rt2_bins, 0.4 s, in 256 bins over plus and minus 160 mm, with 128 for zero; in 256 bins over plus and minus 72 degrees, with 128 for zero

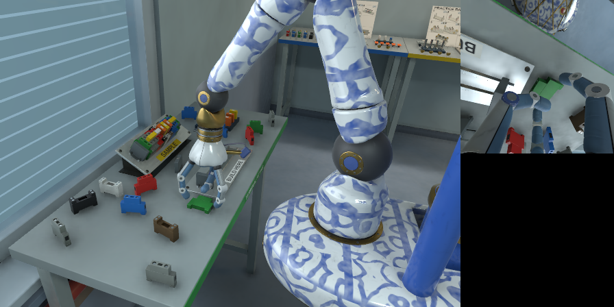R 393 -36 25, 1 13 -99, 16 98 13, 57, tips 0 14 122, 42 24 147, -41 24 147. Base. Camera 185 648 551, 19 -85 -49, -97 -23 4

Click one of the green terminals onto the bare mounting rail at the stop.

0 128 128 117 128 128 128 138 128 135 120 128 128 128 128 128 128 128 128 128
